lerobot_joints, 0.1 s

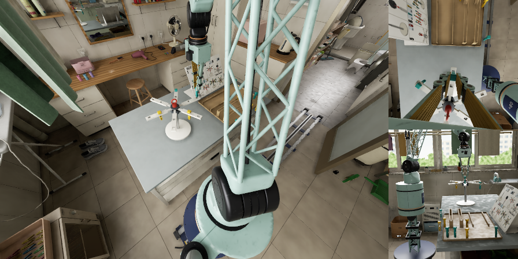R joints 28 22 117 -1 40 69, 582 -295 1173, 0 -1 -100, -99 11 0, 19. Torso joints 221. Base. Camera 39 163 1643, 48 -38 -79, -62 -78 0
{"j1.pos": 27.9, "j2.pos": 21.6, "j3.pos": 117.5, "j4.pos": -0.6, "j5.pos": 40.5, "j6.pos": 68.7, "grip.pos": 11, "t1.pos": 221.1, "forward.pos": 0.0, "left.pos": 0.0, "turn_left.pos": 0.0}

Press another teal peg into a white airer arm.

{"j1.pos": 28.1, "j2.pos": 22.0, "j3.pos": 117.7, "j4.pos": -0.2, "j5.pos": 39.8, "j6.pos": 67.9, "grip.pos": 0, "t1.pos": 221.1, "forward.pos": 0.0, "left.pos": 0.1, "turn_left.pos": 0.0}
